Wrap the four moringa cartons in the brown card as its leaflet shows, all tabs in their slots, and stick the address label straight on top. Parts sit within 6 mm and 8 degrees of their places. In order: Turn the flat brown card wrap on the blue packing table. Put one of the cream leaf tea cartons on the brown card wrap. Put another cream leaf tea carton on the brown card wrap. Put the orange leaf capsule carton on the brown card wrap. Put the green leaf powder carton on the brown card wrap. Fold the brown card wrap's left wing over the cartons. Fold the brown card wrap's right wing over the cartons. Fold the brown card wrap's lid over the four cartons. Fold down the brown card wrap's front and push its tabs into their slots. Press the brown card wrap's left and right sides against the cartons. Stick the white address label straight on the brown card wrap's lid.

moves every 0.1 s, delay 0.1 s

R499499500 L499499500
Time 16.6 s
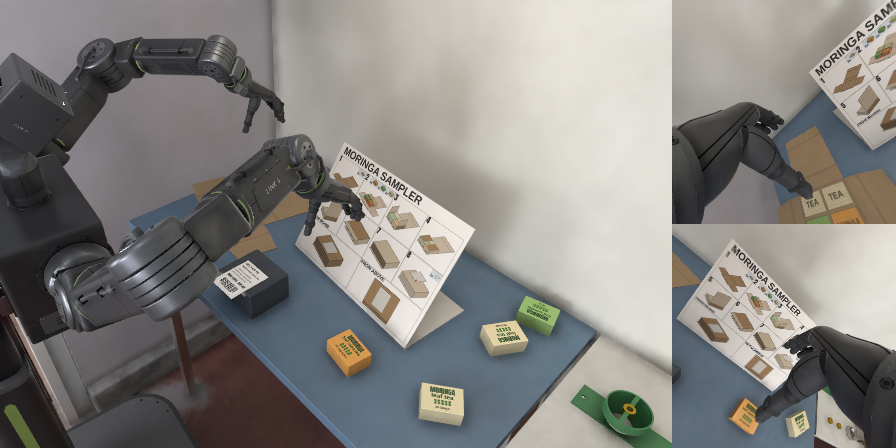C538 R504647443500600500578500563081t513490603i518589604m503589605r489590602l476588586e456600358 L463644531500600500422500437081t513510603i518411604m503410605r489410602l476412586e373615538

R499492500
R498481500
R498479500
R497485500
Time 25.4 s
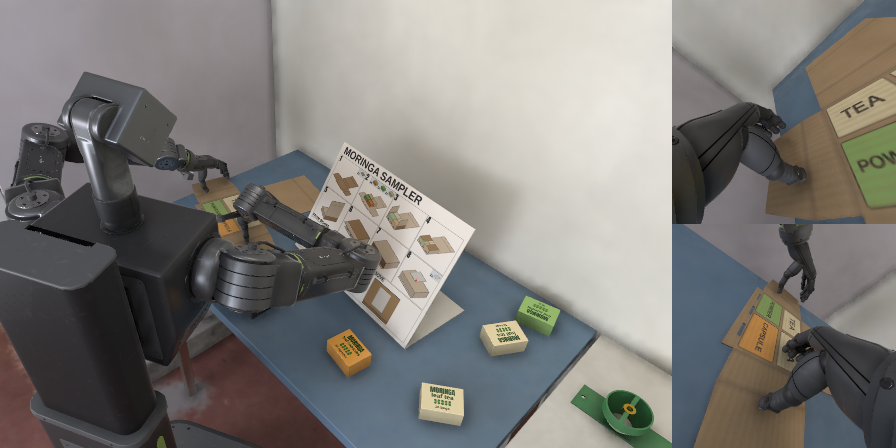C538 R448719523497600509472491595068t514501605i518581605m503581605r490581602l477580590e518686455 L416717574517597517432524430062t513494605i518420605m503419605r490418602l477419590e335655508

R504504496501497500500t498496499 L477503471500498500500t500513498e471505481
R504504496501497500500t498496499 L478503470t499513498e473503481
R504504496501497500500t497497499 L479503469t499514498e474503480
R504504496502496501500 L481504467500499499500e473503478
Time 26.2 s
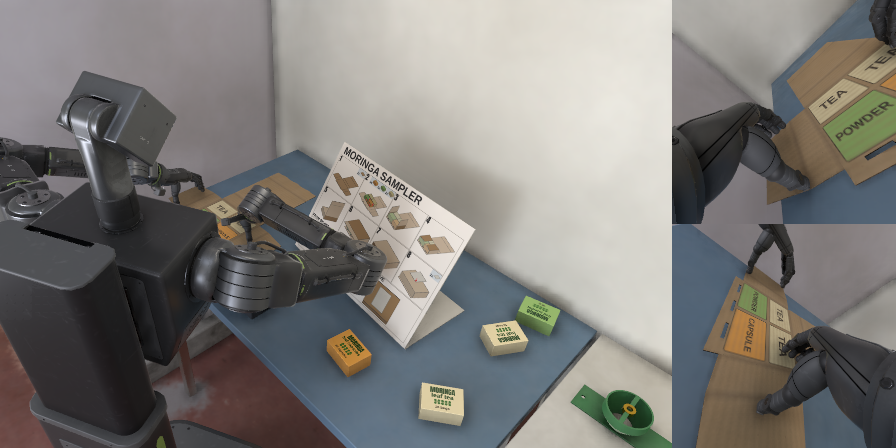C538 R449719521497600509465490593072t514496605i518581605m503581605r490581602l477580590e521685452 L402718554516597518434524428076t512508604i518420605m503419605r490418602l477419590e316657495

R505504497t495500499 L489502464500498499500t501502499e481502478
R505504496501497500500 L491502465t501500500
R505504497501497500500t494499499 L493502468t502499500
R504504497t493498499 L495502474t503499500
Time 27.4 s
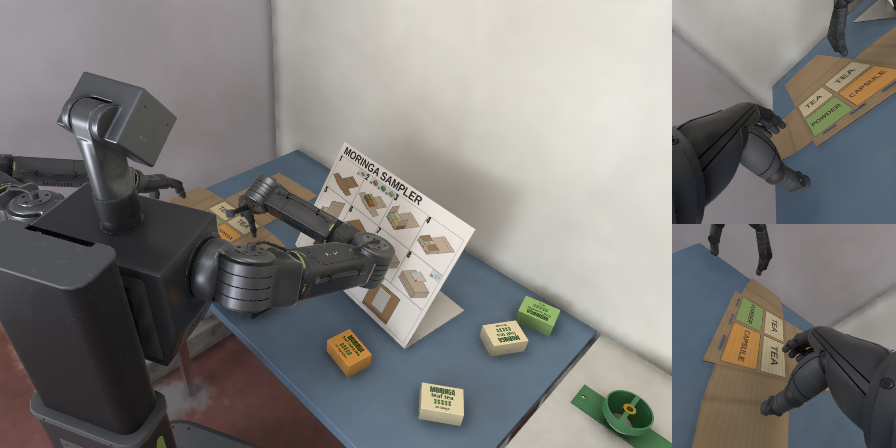C538 R451709520496599510460490591071t511497604i518581605m503581605r490581602l477580590e525679453 L396708536516597518437524427071t513502604i518420605m503419605r490418602l477419590e306654483

hold
hold
R502503500500505500500 L512501519500503500500
R503507500500510500500 L523503540500505500500
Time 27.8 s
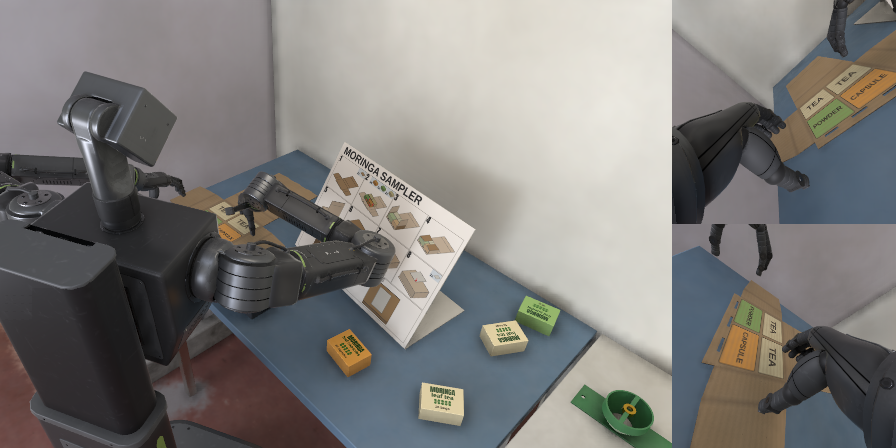C538 R451709520496599510460490591071t513498605i518581605m503581605r490581602l477580590e525679453 L397708536516597518436524427070t513502604i518420605m503419605r490418602l477419590e307654484

R504513501500512500500 L531505556501507500500e535498545
R504518501500511500500 L533507559501508500500
R503521500500509500500 L530515553501507500500
R502521499500506500500 L525522543501505500500
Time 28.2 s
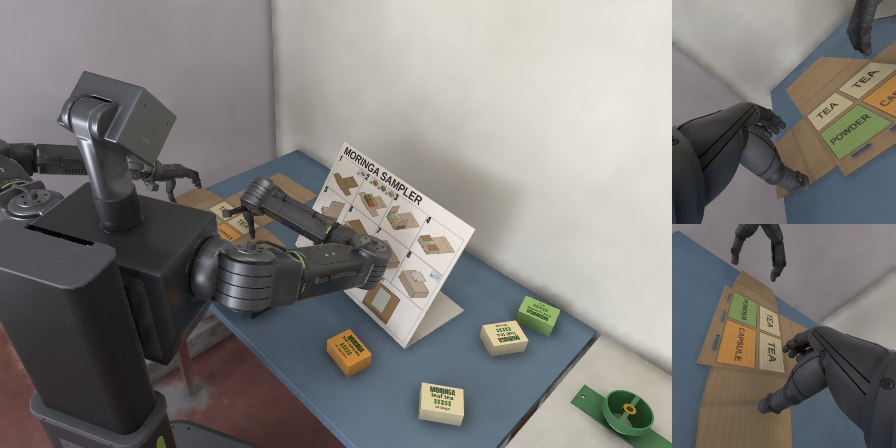C538 R452713520497599510472490595071t513498605i518581605m503581605r490581602l477580590e523683452 L407710554517597516430523432070t513502604i518420605m503419605r490418602l477419590e320654499

R501518499 L516525527501503500500
R500514499 L508521513
R500508499501501500500 L502513504
L500506500
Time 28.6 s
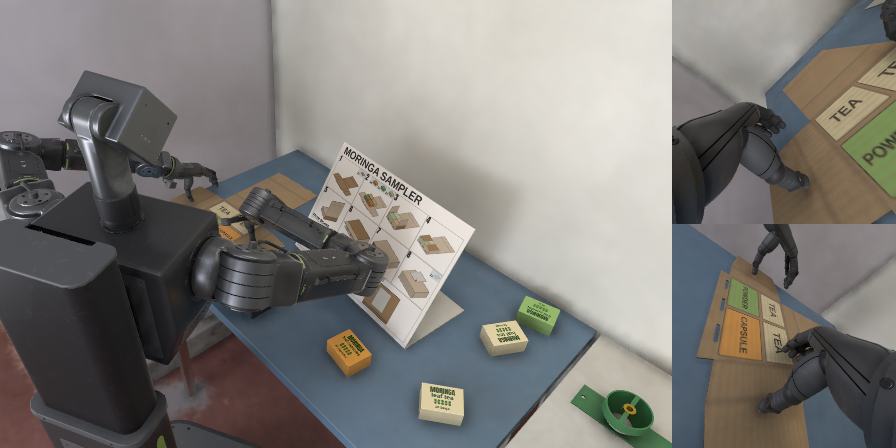C538 R452719520498599510476490596072t512497605i518581605m503581605r490581602l477580590e522685451 L413717562518597516428524435071t513502604i518420605m503419605r490418602l477419590e327656504

Lt500500501
Rt501500499
hold
hold
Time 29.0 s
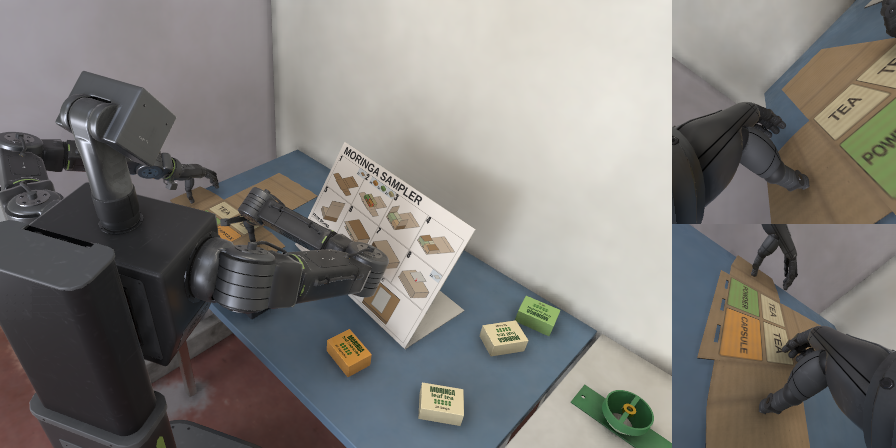C538 R452719520498600510476490597071t512498604i518581605m503581605r490581602l477580590e522685451 L413717562518597515428523435070t513502605i518420605m503419605r490418602l477419590e328656504

R500503499t501500500 L498505498t500501500
R500501499501499500500 L495505495501499499500
R500501499501498500500 L491505491
R500501499501497501500t502500501 L488505487501498499500
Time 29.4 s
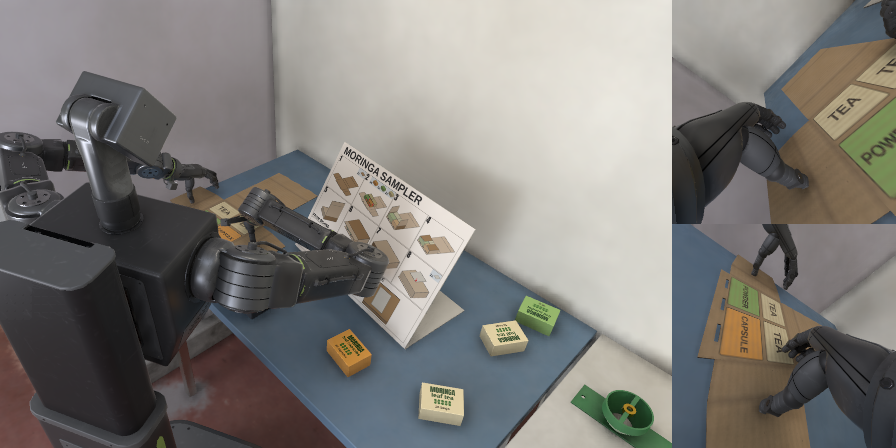C538 R452719520498600509476491597071t512498604i518581605m503581605r490581602l477580590e522685451 L412717562517597515428523435067t512499605i518420605m503419605r490418602l477419590e326656503

R499501499501496501500 L486505483501498499500t501507499
R499501499501496500500 L484505480501497499500t501511498
R499501499501496500500t500501500 L484505478500497500500t502513498
R499501499501496500500 L484505477500497500500t502514497
